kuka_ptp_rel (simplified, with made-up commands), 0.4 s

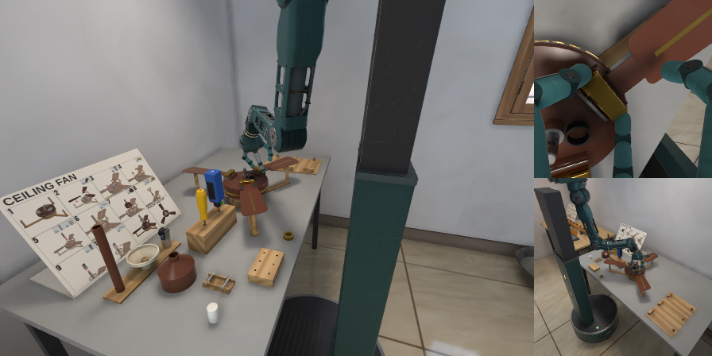R joints 49 6 95 12 -70 124, 325 -323 862, -19 -30 -94, -98 4 18, 70, tips 0 -43 153, 43 25 153, -32 19 154. Torso joints 776. Base. Camera -65 596 1249, 34 -85 -41, -93 -36 -3

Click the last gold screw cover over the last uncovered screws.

PTP_REL {A1 0.03, A2 0.04, A3 -0.50, A4 0.05, A5 0.44, A6 -0.13}
GRIP(54.8)
SET_thumb({thumb_x 0.0, thumb_y 1.4, thumb_z -0.1})
